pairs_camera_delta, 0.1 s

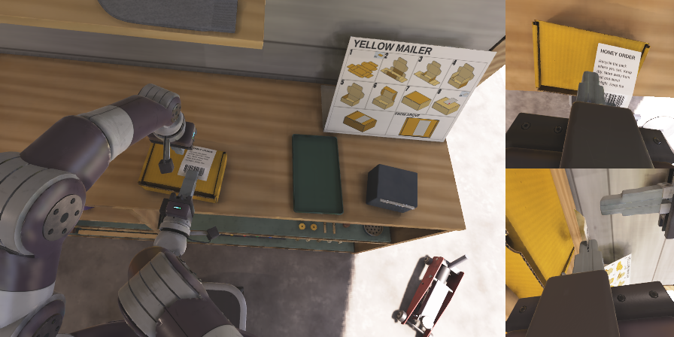R -156 19 747, 17 -85 49, 10 -48 -87, 0. L -185 -52 740, -7 27 96, 98 19 2, 0. Base. Camera 844, 8 -37 -93

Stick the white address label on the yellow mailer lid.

R: position x=-41 y=-4 z=+4 rotation rx=-0.2 ry=-0.3 rz=-0.4 grip=-1 | L: position x=+0 y=+0 z=+0 rotation rx=-0.1 ry=+0.0 rz=+0.0 | base forward=+0 left=+0 turn_left=+0.0
